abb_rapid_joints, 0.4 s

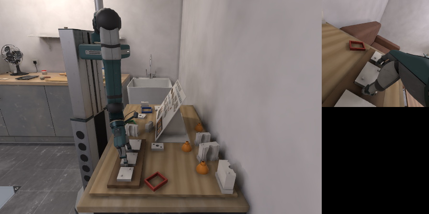R joints 56 86 100 -48 27, 349 -379 49, 29 5 -95, 22 -97 2, 56, tips 15 -1 125, 15 95 126, 6 43 73. Torso joints 980. Base. Camera 626 -952 528, -21 91 -36, 97 24 2
MoveAbsJ [56.0,86.4,99.9,-47.7,26.6], vmax, fine, tool0;
g_MoveTo 55.7;
Set_thumb [15.3,-1.5,124.6];
Set_index [15.4,95.0,125.6];
Set_middle [6.4,43.4,73.2];
Set_torso [980.4];
Set_base [0.0,0.0,0.0];

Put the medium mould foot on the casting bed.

MoveAbsJ [56.0,86.9,99.3,-47.5,26.7], vmax, fine, tool0;
g_MoveTo 52.6;
Set_thumb [15.5,-2.0,124.5];
Set_index [15.5,87.8,125.6];
Set_middle [6.4,43.4,74.0];
